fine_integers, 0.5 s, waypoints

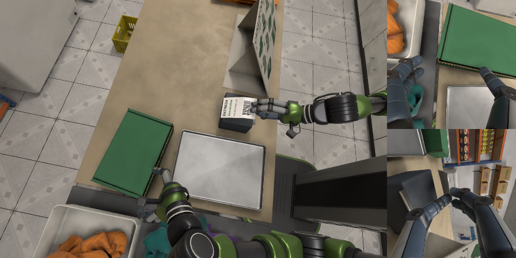R 431 -135 136, 99 4 -11, 11 -1 99, 0, tips 0 -8 145, 12 4 147, -12 7 146. L 681 195 132, 59 -10 -80, 1 -99 14, 98, tips 0 58 146, 12 -56 146, -12 -56 147. Base. Camera 590 201 727, 3 -34 -94, -97 -24 5
43145,-13490,13630,12755,13133,11937,0,0,-786,14499,1152,446,14677,-1151,664,14564,68141,19486,13160,28649,759,9373,9758,0,5845,14584,1152,-5620,14645,-1151,-5624,14659,0,0,0

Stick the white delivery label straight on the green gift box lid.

48454,-8810,15064,13410,13153,11573,0,0,-136,14207,1152,-170,14333,-1152,255,14387,72497,19688,14761,27685,2428,6849,5602,0,3751,14592,1151,-3310,14650,-1151,-3315,14663,-7,1,-1
